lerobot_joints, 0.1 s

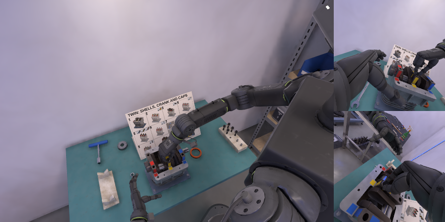R joints 46 22 -78 94 50 -50 -1, 434 64 226, 0 0 -100, 34 94 0, 3, tips 12 28 105, 14 50 106, 5 38 58, -8 34 52, -18 34 47. L joints 37 63 -97 89 56 42 66, 417 206 226, 13 -92 -36, -98 -7 -20, 81, tips 12 25 95, 18 -104 95, 3 -104 96, -10 -104 93, -24 -101 75. Torso joints 937. Base. Camera 138 363 976, 48 -50 -72, -75 -66 -4
{"right_j1.pos": 46.0, "right_j2.pos": 21.5, "right_j3.pos": -77.7, "right_j4.pos": 94.4, "right_j5.pos": 50.0, "right_j6.pos": -50.1, "right_j7.pos": -1.2, "right_grip.pos": 4, "right_thumb_x.pos": 12.2, "right_thumb_y.pos": 28.0, "right_thumb_z.pos": 104.9, "right_index_x.pos": 13.7, "right_index_y.pos": 49.5, "right_index_z.pos": 105.9, "right_middle_x.pos": 5.3, "right_middle_y.pos": 37.9, "right_middle_z.pos": 58.3, "right_ring_x.pos": -8.4, "right_ring_y.pos": 34.5, "right_ring_z.pos": 52.4, "right_little_x.pos": -18.2, "right_little_y.pos": 33.7, "right_little_z.pos": 47.2, "left_j1.pos": 36.6, "left_j2.pos": 62.6, "left_j3.pos": -97.4, "left_j4.pos": 89.4, "left_j5.pos": 56.2, "left_j6.pos": 42.4, "left_j7.pos": 66.5, "left_grip.pos": 100, "left_thumb_x.pos": 12.4, "left_thumb_y.pos": 25.1, "left_thumb_z.pos": 95.0, "left_index_x.pos": 17.6, "left_index_y.pos": -103.5, "left_index_z.pos": 95.3, "left_middle_x.pos": 3.4, "left_middle_y.pos": -103.9, "left_middle_z.pos": 96.2, "left_ring_x.pos": -10.4, "left_ring_y.pos": -104.5, "left_ring_z.pos": 92.8, "left_little_x.pos": -24.4, "left_little_y.pos": -100.7, "left_little_z.pos": 75.2, "t1.pos": 936.6, "forward.pos": 0.0, "left.pos": 0.0, "turn_left.pos": 0.0}

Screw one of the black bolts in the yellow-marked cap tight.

{"right_j1.pos": 46.0, "right_j2.pos": 21.6, "right_j3.pos": -77.7, "right_j4.pos": 94.5, "right_j5.pos": 49.9, "right_j6.pos": -50.2, "right_j7.pos": -1.1, "right_grip.pos": 5, "right_thumb_x.pos": 13.6, "right_thumb_y.pos": 25.5, "right_thumb_z.pos": 104.9, "right_index_x.pos": 12.8, "right_index_y.pos": 51.6, "right_index_z.pos": 106.0, "right_middle_x.pos": 5.3, "right_middle_y.pos": 37.9, "right_middle_z.pos": 57.4, "right_ring_x.pos": -8.4, "right_ring_y.pos": 34.5, "right_ring_z.pos": 52.5, "right_little_x.pos": -18.1, "right_little_y.pos": 33.7, "right_little_z.pos": 47.3, "left_j1.pos": 36.6, "left_j2.pos": 62.6, "left_j3.pos": -97.4, "left_j4.pos": 89.4, "left_j5.pos": 56.2, "left_j6.pos": 42.4, "left_j7.pos": 66.4, "left_grip.pos": 100, "left_thumb_x.pos": 12.9, "left_thumb_y.pos": 25.8, "left_thumb_z.pos": 94.0, "left_index_x.pos": 17.5, "left_index_y.pos": -103.8, "left_index_z.pos": 94.8, "left_middle_x.pos": 3.5, "left_middle_y.pos": -104.7, "left_middle_z.pos": 96.4, "left_ring_x.pos": -10.4, "left_ring_y.pos": -104.5, "left_ring_z.pos": 92.8, "left_little_x.pos": -24.3, "left_little_y.pos": -100.3, "left_little_z.pos": 75.8, "t1.pos": 936.6, "forward.pos": 0.0, "left.pos": 0.0, "turn_left.pos": 0.0}
